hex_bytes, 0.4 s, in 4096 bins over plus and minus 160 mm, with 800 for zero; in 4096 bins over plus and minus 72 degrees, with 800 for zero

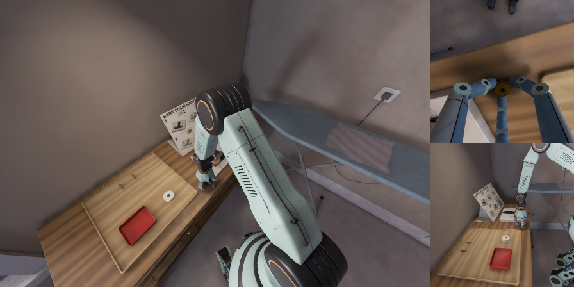R -54 775 375, 0 100 0, -100 0 -8, 25, tips 0 -20 146, 18 11 147, -18 10 146. Base. Camera 790, 0 75 66, 100 0 0

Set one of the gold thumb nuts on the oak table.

7FA7FE7FE800800800B0880078380386283A8037A1845801800800800
